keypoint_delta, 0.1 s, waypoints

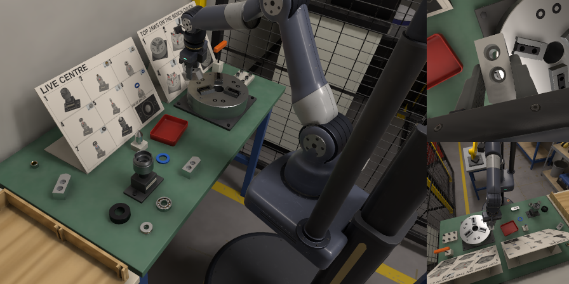R -2 675 1104, 2 98 20, 48 -19 86, 32. Base. Camera 863, 7 67 74, 99 -11 0

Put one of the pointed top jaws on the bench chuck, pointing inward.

R572519572484479588508485524 B500500500
